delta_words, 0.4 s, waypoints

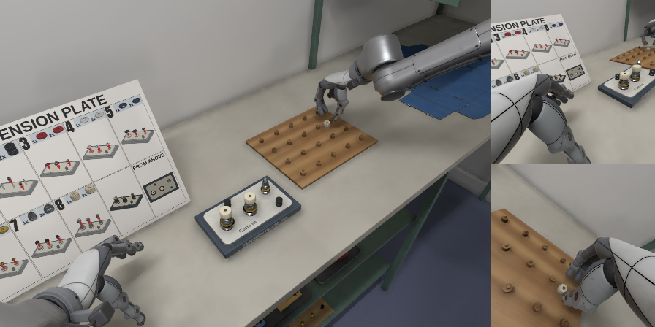R 218 546 791, 0 100 0, -61 0 79, 26, tips 15 29 134, 26 72 135, 7 72 135, -11 43 72. L -205 523 277, 38 89 26, 31 15 -94, 104, tips 9 10 133, 25 -112 135, 6 -113 135, -11 -113 131. Base. Camera 601, -3 68 73, 100 4 0

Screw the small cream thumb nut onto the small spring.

R left 2 down 29 away 1 tipaway 0t500500500i500500500m500500500r500500500 L right 0 tipaway 0 B500500500
